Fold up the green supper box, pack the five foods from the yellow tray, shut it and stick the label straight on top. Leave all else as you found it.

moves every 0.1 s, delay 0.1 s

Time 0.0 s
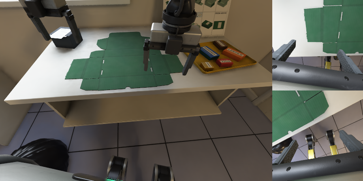C551 R523559319500600500599500483110e586495283 L434549349500600500599500484110e395525296

hold
R500497500 L500497500
R500491500e500491500 L500491500e500491500
R500483500e500482500 L500483500e500482500
R500476500e500477500 L500476500e500477500
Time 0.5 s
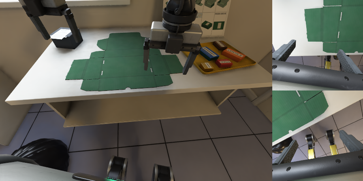C551 R523558319500600500599500483110e586494283 L434548349500600500599500484110e395524296

R500473500e500477499 L500473500e501476501
R500476500e500478499 L500476500e501478501
R500479500e500480500 L500479500e500480500
R500481500e500480500 L500481500e500481500
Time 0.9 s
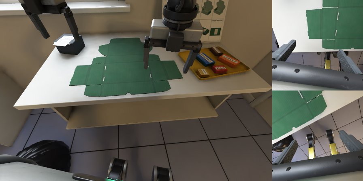C551 R523557319500600500599500484110e586494283 L434547349500600500599500484110e396524297

R500482500e500481501 L500482500e500481500
R500488500e500483502 L500488500e498483499
R500495500 L500495500
hold
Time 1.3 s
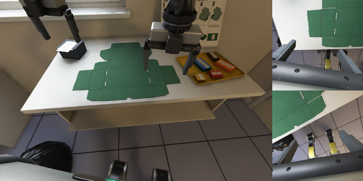C551 R523559319500600500599500483110e586495284 L434549349500600500599500484110e395525296

hold
hold
hold
B500500499
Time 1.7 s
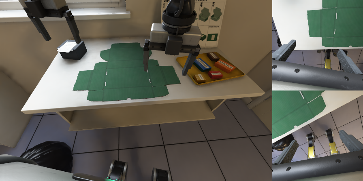C551 R523559319500600500599500483110e586495284 L434549349500600500599500484110e395525296

B500500492
B500500480
L501500500 B500500467
R501500500 B500500456
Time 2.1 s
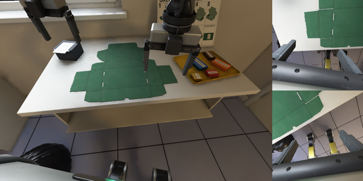C551 R523559319500600500599500483110e586495283 L434549349500600500599500484110e395525296

R501500500 L501500500 B500500446
L501500501 B500500437
B500500430
L501499500 B500500425
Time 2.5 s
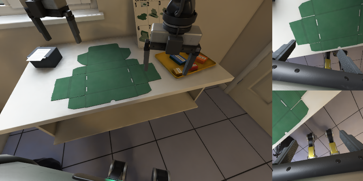C551 R524559319500600500599500483110e586495283 L435549349500600500599500484110e396525296

L501499500 B500500422
B500500421
R501500500 B500500423
B500500426
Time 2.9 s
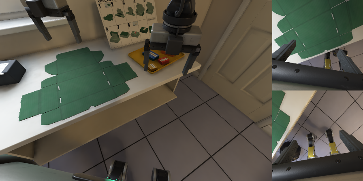C551 R524559319500600500599500483110e586495283 L435549349500600500599500484110e396525297

B500500431
B500500438
B500500447
R499500500 L499500499 B500500458
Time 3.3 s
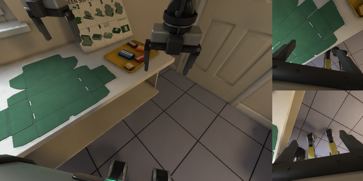C551 R524559319500600500599500484110e586495283 L435549349500600500599500484110e396525297

B500500469
B500500482
R499500500 L499500500 B502500493
L498500500 B510500499
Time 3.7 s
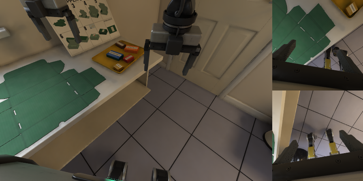C551 R524559319500600500599500484110e586495284 L435549349500600500599500484110e395525297

B524500501
R500500502 B539500501
L501502502 B550500500
B557500499
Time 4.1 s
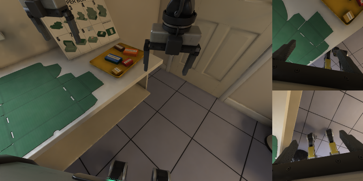C551 R523559319500600500599500483110e586495284 L434549349500600500599500484110e395525296

B560500500
B559500500
B553500500
R500500499 B543500500
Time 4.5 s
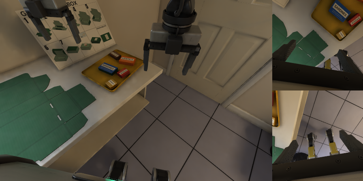C551 R523559319500600500599500483110e586495283 L434549349500600500599500484110e395525296

B529500500
B514500500
B503500503
B499500510
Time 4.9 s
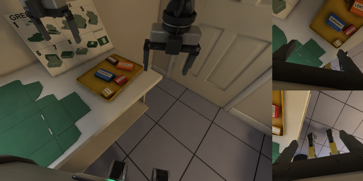C551 R523559319500600500599500484110e586495283 L434549349500600500599500484110e395525296

B499500520
R499500501 B500500530
L499500500 B500500539
R499500500 B501500547
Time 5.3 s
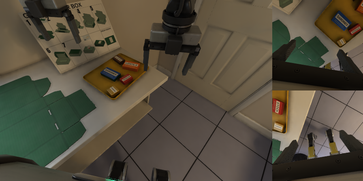C551 R523559319500600500599500483110e586495283 L434549349500600500599500484110e395525296

L499500499 B501500555
B500500562
L499500500 B500500569
B500500574
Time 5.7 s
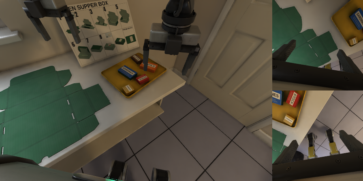C551 R523559319500600500599500483110e586495284 L434549349500600500599500484110e395525296

R499500500 L499500500 B500500578
B500500580
B500500582
B500500583
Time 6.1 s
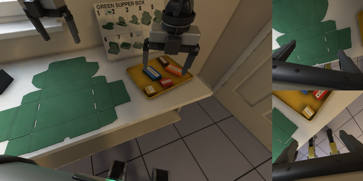C551 R523559319500600500599500483110e585495284 L434549348500600500599500484110e395525296

B500500583
B500500581
B500500578
B500500574
